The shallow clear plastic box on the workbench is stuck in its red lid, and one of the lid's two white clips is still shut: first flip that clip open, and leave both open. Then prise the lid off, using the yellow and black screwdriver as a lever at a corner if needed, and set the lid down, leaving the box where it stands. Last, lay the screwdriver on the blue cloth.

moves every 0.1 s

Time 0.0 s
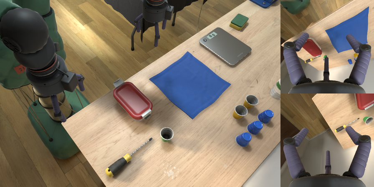C557 R449627326500600500576500565102e369547359 L512646411500600500576500565102e453542460

R498499500 L498498500
R506504501503503498500 L492500496498504498500
R517514502509507496500 L482504489495511496500
R528522503514511494500 L474508483492517493500
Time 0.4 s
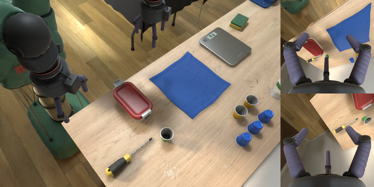C557 R452630326502600505579495562102e371548358 L510647409502600497580500560102e452541460

R534527503517513493500 L470509479490520492500
R535528504518514492500 L469510478489521491500
R535527505518514491500 L470509479489522491500
R534526505518514491500 L472509480488522491500
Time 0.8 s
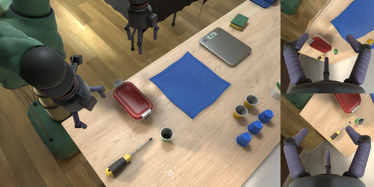C557 R463639327511597523586479547102e378559353 L501651402510598485591497541102e448538463

R533525505518514491500 L473508480488522491500
R532524505518514491500 L475508481488521490500
R531523505518515491500 L477508481489521490500
R530522505518515491500 L477509482489521489500
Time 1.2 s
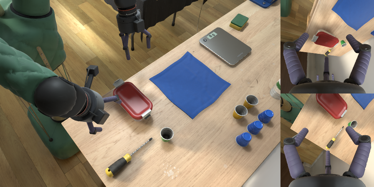C557 R473647329524589538589464528102e384571349 L494654396514594470598491519102e445536464

R528521505518515491500 L479508483489521489500
R526519505517514491500 L480508485490520489500
R523516504516513492500 L483507486491518489500
R521514504515512492500 L485506487493517489500
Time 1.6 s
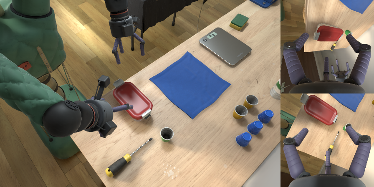C557 R482653330537579549588454508102e387581346 L488657391517589457598481500102e444536465

R520514505515512492500 L485507487495517487500
R521515505516513492500 L485509486497518485500
R521515506518514492500 L485510485498518483500e508506488
R520515506518515491500 L485510485499518482500e509507485
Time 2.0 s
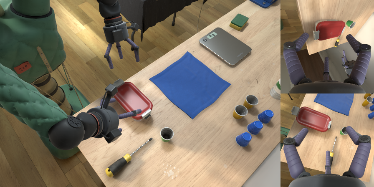C557 R489658332550566556584447487102e388589344 L484660387522584450592465482102e446538463

R519514506518515491500 L487510486500518481500e509507485
R519513506518515491500 L488510486501518481500e507511484
R518512507518514491500 L489510486501518481500e508511484
R516512507518514491500 L491511487502518481500
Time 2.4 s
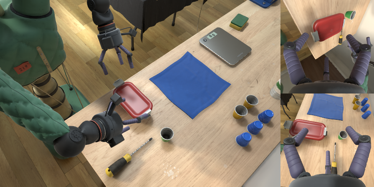C557 R495663334564550558576445464102e388596343 L481664382529579446578448465102e448540459

R515510506518514491500 L493511488504516481500
R513510507518515492500 L494511489507514480500
R512509507519515492500 L496511489509513480500
R511507506518514492500 L497511491510513481500
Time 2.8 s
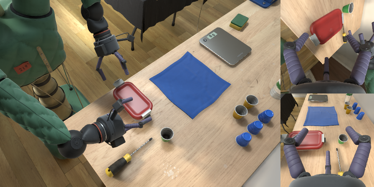C557 R500666336576533556564448443102e388601342 L480668379536576447559437450102e450543453

R507505504513511494500 L497509493508510486500
R504502502508507496500
hold
hold
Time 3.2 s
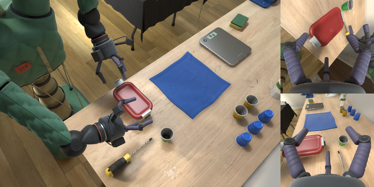C557 R502667337582525552557452434102e388604342 L480670377540576448550435443102e451545449

hold
R498498501
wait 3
R497496502 L498497500
R496496502
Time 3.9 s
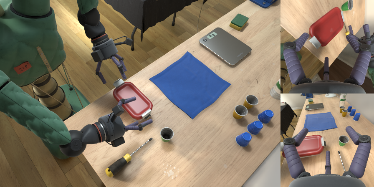C557 R502667337582524552557452433102e388604342 L480670377540576448550435443102e451545448

L498496500
L498497501
hold
hold
hold
